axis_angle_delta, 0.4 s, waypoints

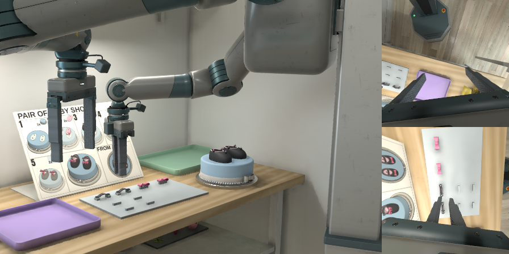R 610 -303 91, -3 1 -100, -77 64 3, 24. L 504 138 265, 0 0 -100, 0 100 0, 128. Base. Camera -131 1167 549, 32 -93 -19, -94 -33 2

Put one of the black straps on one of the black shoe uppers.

right position: 4.0 4.6 -4.0; rotation: 0.05 -0.01 1.00 12.5
left position: 0.0 0.1 0.0; rotation: -0.93 0.37 -0.04 0.1
base: 0.0 0.0 0.0
